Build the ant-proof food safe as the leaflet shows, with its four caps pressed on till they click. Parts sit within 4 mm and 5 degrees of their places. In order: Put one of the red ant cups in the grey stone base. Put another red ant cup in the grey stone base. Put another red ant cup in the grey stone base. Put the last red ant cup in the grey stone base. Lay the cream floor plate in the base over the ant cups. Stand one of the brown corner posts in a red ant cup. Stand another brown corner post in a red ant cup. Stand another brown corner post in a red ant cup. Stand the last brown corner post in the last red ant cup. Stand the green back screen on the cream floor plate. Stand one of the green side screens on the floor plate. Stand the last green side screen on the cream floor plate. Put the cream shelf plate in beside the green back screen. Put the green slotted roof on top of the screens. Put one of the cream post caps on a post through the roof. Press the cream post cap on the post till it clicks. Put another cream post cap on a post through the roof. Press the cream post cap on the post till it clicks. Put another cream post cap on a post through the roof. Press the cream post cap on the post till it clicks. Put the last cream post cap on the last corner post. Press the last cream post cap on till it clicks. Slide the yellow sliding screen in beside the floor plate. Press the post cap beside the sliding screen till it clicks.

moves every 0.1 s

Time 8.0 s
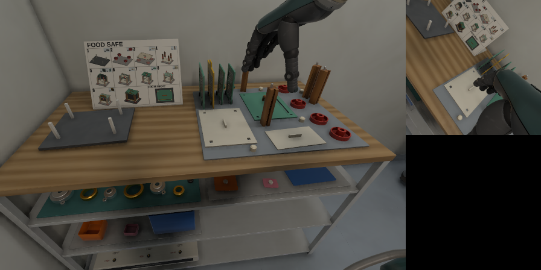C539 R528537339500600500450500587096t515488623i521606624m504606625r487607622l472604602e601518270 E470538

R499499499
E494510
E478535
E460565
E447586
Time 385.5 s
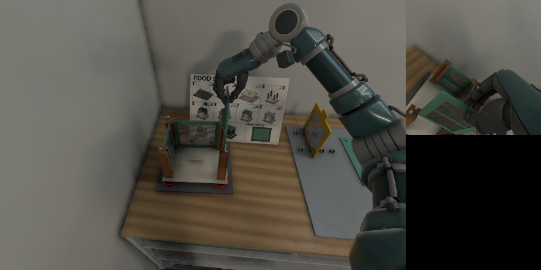C549 R515588359496600502400496508000t516539624i524554625m507555625r490543556l478541551e586576303 E490548

R499500499
R499500498
R499501498
hold
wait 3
R500500499
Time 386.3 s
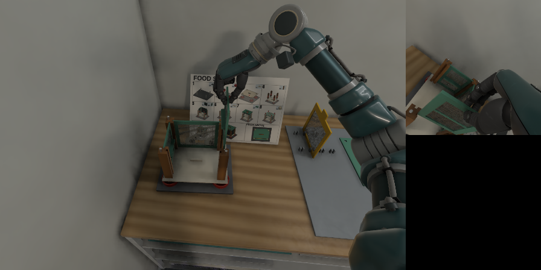C549 R515589359496600502400496507000t516539624i524554625m507555625r490543556l478541551e586577303 E490548

R500500498500499500500t502517494i498491497m499493497
R500500498
hold
R499500498
hold
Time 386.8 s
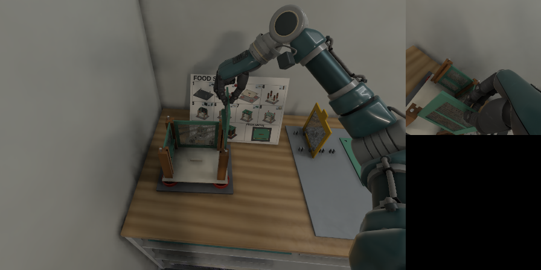C549 R515589359496600501400496506001t516539624i524554626m506555625r490543556l478541551e586577303 E490548

R499501498
hold
hold
hold
R498498498
R498496498
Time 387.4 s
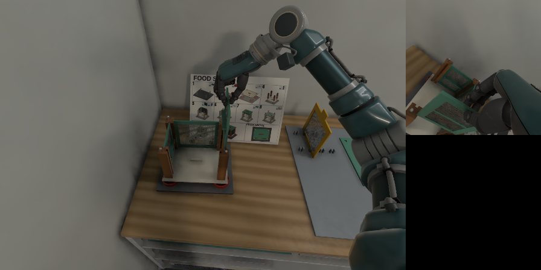C549 R515589359496600501400496507001t516539624i524554626m506555625r490543556l478541551e587577303 E490548

R498495499
R498494499
R498495499501501499500
hold
hold
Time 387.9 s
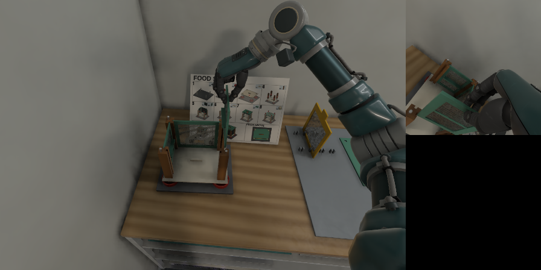C549 R515587359497600502400497507001t516539624i524554626m506555625r490543556l478541551e586576303 E490548

R499500499
R499501499
R499502498
hold
hold
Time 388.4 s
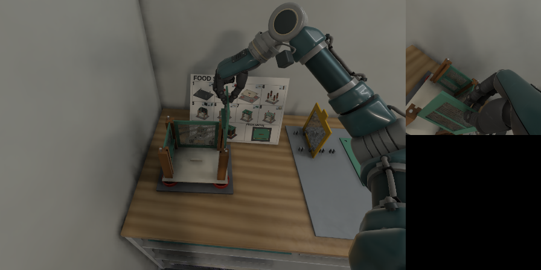C549 R515588359497600502400497507001t516539624i524554626m506555625r490543556l478541551e586576303 E490548

hold
hold
R499500498
R498500498500501500500
R498501497
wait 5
R498500498
hold
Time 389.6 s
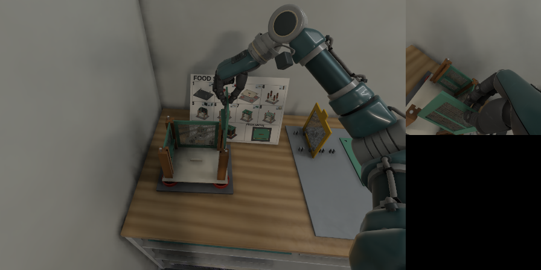C549 R515588359497600502400497508001t516539624i524554626m506555625r490543556l478541551e587577303 E490548

hold
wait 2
R498500499
hold
R498501499
R499502499
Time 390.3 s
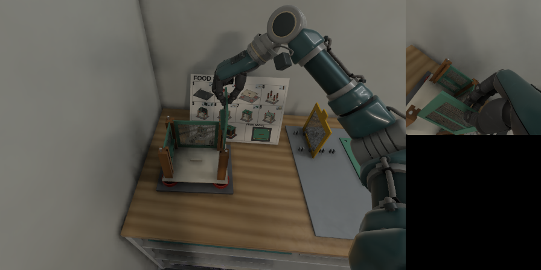C549 R514589359497600502400497508001t516539624i524554626m506555625r490543556l478541551e586577303 E490548

R499502498
R500502498
hold
R499500498
hold
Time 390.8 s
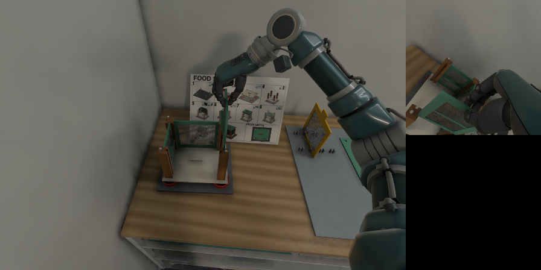C549 R514590359497600502400497508001t516539624i524554626m506555625r490543556l478541551e587577303 E490548

Rt501517494
hold
R499501499
R499504499500500501500
R499507499
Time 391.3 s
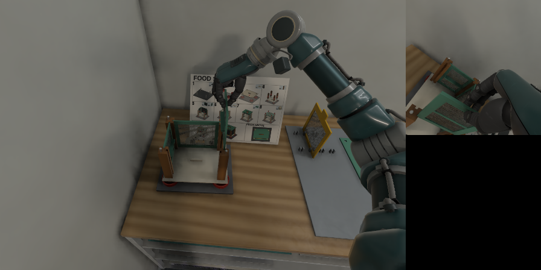C549 R514591359496600502400496508001t515539625i524554626m506555625r490543556l478541551e587578302 E490548

R500509499
R500511499
R500513499e503503496
R499514498
R499514498
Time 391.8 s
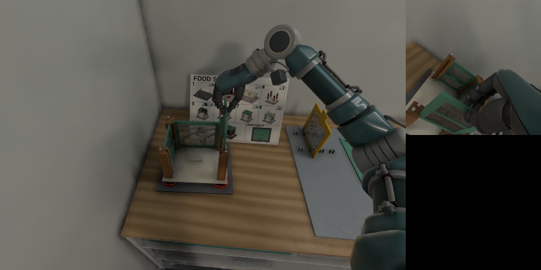C549 R514598359496600502400496508001t515539625i524554626m506555625r490543556l478541551e588580301 E490548

R499515498
R499514498500500501500
R499514498
R500514498
R500514499
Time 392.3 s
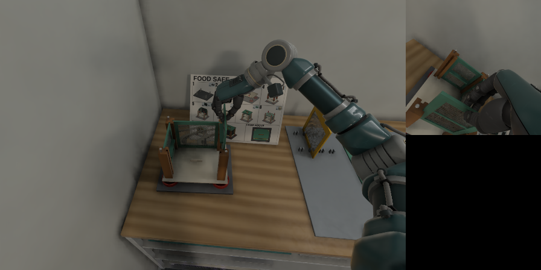C549 R515606359495600502400495508001t515539625i524554626m506555625r490543556l478541551e589584299 E490548

R499514498
R499513499
R499514499
R499514499
R498513498
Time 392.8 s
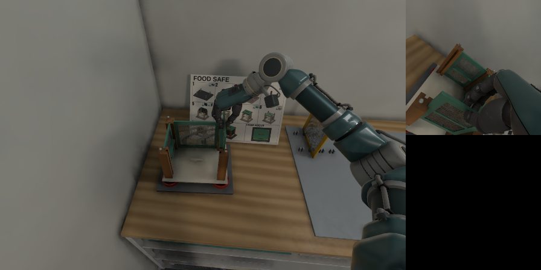C549 R515613359495600502400495508001t515539625i524554626m506555625r490543556l478541551e589586297 E490548

R498513497
R499513497
R500514498
R500514499
R499514499
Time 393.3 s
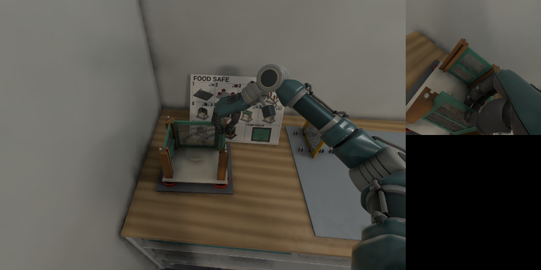C549 R515620359495600502400495508001t515539625i524554626m506555625r490543556l478541551e589589295 E490548

R499514498
R498514497
R498513498
R499512499
R500511499
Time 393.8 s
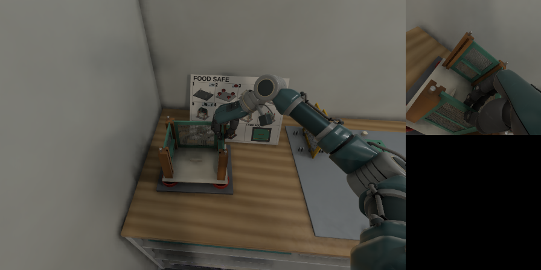C549 R514628358495600502400495508001t515539625i524554626m506555625r490543556l478541551e589592294 E490548

R499508499
R499505499
R499503499
R499501499
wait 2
Rt501509497i499495498m500496498
Rt499500500i500499500m500499500
Rt500499500i500501500m500501500
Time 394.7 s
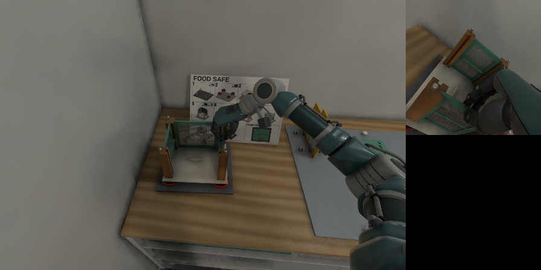C549 R514630359495600502400495508003t515537625i525554626m507555626r490543556l478541551e588593294 E490548

Rt500499500i500502500m500502500
Rt500499500i500503500m500503500
Rt500498500i500503500m500503500
Rt500496500i499505500m500504500r500499502l500500502
Rr500498506l500499503
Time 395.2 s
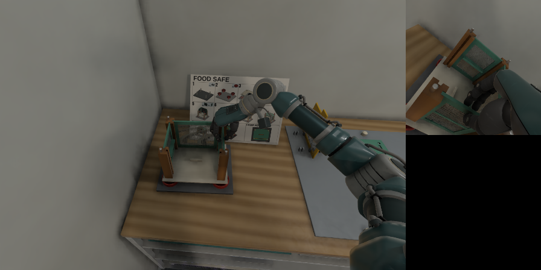C549 R514630359495600502400495508011t515534625i524559626m507560625r490542557l478541552e588593294 E490548

Rr500499505l501498506
hold
Rr500500502l500500503
Rr500500502l500500502
Rr500500502l500500502
Rr500500502
hold
Rr500500501
Rr500499501
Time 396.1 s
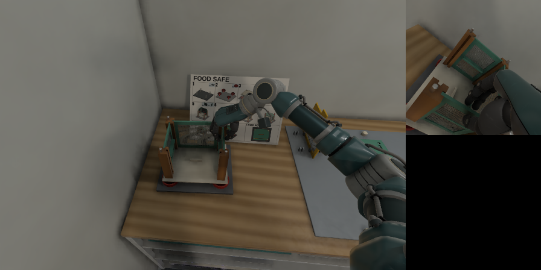C549 R514630359495600502400495508013t515532625i524561626m507561625r490541565l478539559e589593294 E490548

R499496499
R500490499e502494502
R500484499
R499480499
R498479499
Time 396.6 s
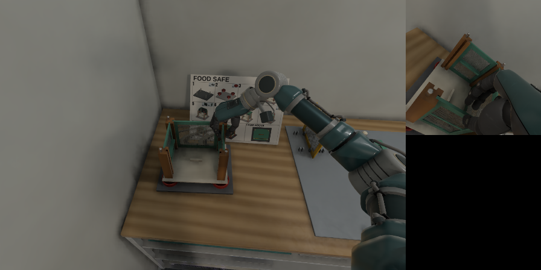C549 R514623359495600502400495508013t515532625i524561626m507561625r490540566l478539559e589590295 E490548

R498479500
R499481500500501500500
R500484499
R503488498500504500500
R506492496500508500500
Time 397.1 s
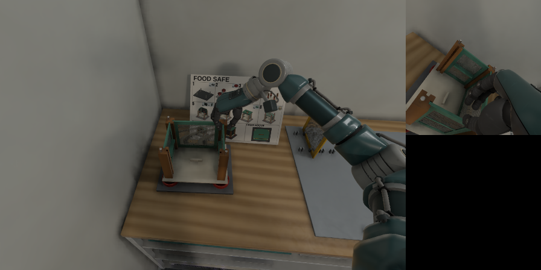C549 R515616359495600502401495510013t515532625i524561626m507561625r490540566l478539559e590587296 E490548

R508495494499512499500m500501500
R510495493499513499500
R511495494500514499500t500499500i500501500
R512495495500514500500
R512496495499514500500
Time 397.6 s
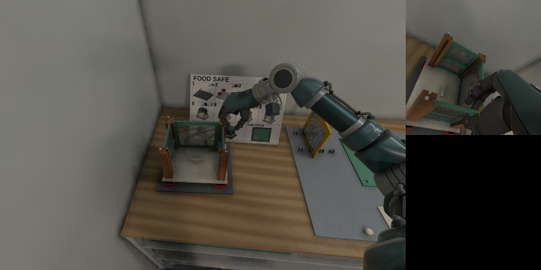C549 R521614357497600502406496533015t515532625i524562626m507562625r490540566l478539559e597585290 E490548

R511495495499514500500
R511495495500514499500t500499500i500501500m500501500
R511495494500514499500
R511496493499514499500
R511496494499514499500
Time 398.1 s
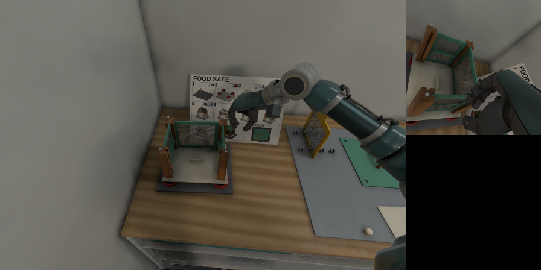C549 R527611354498600501418498557017t514531625i524563626m507563625r490540566l478539559e603581284 E490548

R511495494500514499500i500501500m500501500
R511495494500514499500
R510495494499513499500t501499500
R510495494499513500500
R509495495500512500500m500501500
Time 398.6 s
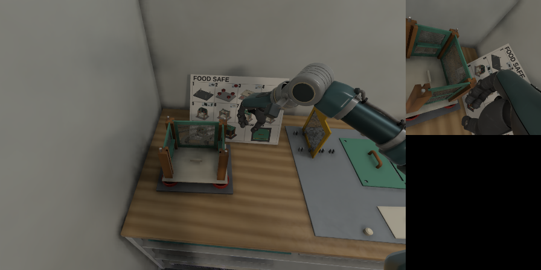C549 R533609352499600501434499575019t515530625i524564626m507564625r490540566l478539559e607578279 E490548

R508495495500510499500
R506496495499508499500
R503498496499505499500
R502499497500503500500
hold
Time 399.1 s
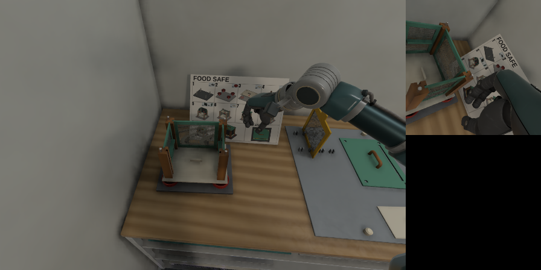C549 R536608351500600500442500582019t515530625i524564626m507565626r490540566l478539559e609575276 E490548

hold
hold
hold
B499498499
B498494499
B496488497
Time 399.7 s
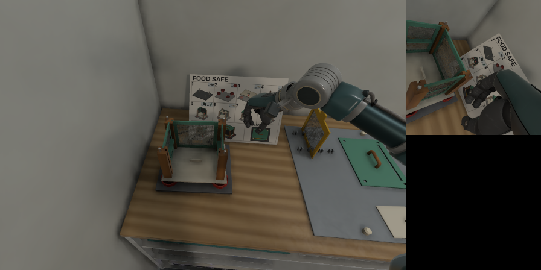C549 R536608351500600500442500582019t515530625i524564626m507565626r490540566l478539559e610575276 E490548

B495483496
B493479495
B492475494
B490471493
R498499499 B489467492
